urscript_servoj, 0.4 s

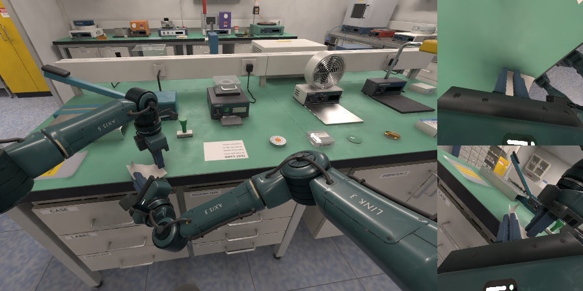R joints 73 1 -114 89 -28 -68 -112, 515 161 878, 87 50 0, 34 -58 74, 2. L joints 81 17 -79 59 -101 92 -19, 588 111 863, 1 -2 -100, -87 -49 0, 14. Torso joints 328. Head -8 37. Camera 114 -12 1270, 79 -11 -60, -14 -99 0
servoj([1.2671, 0.0197, -1.9859, 1.5571, -0.4974, -1.1792, -1.9590]) # right
rq_move(251) # right
servoj([1.4119, 0.2914, -1.3716, 1.0357, -1.7699, 1.6042, -0.3358]) # left
rq_move(223) # left
set_torso([0.328])
set_head([-0.1420, 0.6452])

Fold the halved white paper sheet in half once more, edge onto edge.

servoj([1.1402, 0.1392, -1.7845, 1.6070, -0.5811, -1.0627, -1.4878]) # right
rq_move(252) # right
servoj([1.3978, 0.2884, -1.3771, 1.0253, -1.7696, 1.5961, -0.3436]) # left
